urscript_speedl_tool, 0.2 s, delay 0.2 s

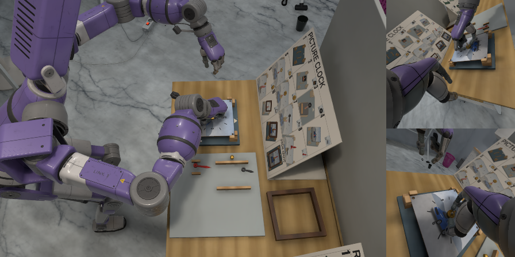R 34 1009 627, 0 100 0, 79 0 61, 13, tips 14 27 107, 17 66 108, 6 44 64, -10 42 57. L 32 966 821, 0 100 -1, -64 1 77, 16, tips 15 -25 125, 15 -68 125, 6 -43 74, -10 -41 66. Base. Camera 1043, -3 86 50, 100 4 0

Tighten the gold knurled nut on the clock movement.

speedl(in_tool([0.000, 0.000, 0.000, 0.00, 0.00, 0.00]), a=5) # right
rq_move(240) # right
set_thumb([0.000, -0.002, -0.002]) # right
set_index([0.000, -0.006, 0.000]) # right
set_middle([0.000, 0.000, 0.000]) # right
set_ring([0.000, 0.000, 0.000]) # right
speedl(in_tool([0.000, 0.000, 0.000, 0.00, 0.00, 0.00]), a=5) # left
rq_move(214) # left
set_thumb([0.000, 0.000, 0.000]) # left
set_index([0.000, 0.000, 0.000]) # left
set_middle([0.000, 0.000, 0.000]) # left
set_ring([0.000, 0.000, 0.000]) # left
set_base([0.000, 0.000, 0.00])
